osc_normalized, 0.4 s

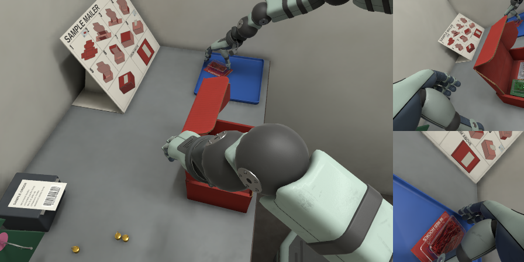R 627 -465 800, 0 0 -100, 93 -38 0, 81, tips 13 -10 103, 18 89 104, 3 89 105, -11 90 102. L 571 209 1052, -4 -19 -98, -79 60 -9, 70, tips 12 2 105, 18 -80 105, 3 -81 105, -11 -81 102. Base. Camera 508 538 1504, 13 -67 -73, -98 -21 2

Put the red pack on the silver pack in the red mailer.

[0.001, -0.005, -0.068, 0.000, 0.000, 0.000, -1.00, 0.000, 0.000, 0.007, 0.000, -0.007, 0.003, 0.006, -0.004, 0.000, 0.000, -0.009, 0.000, 0.000, 0.000, 0.000, 0.000, 0.000, 0.000, -0.74, 0.000, 0.000, 0.000, 0.000, 0.000, 0.000, 0.000, 0.000, 0.000, 0.000, 0.000, 0.000, 0.000, 0.000, 0.000]
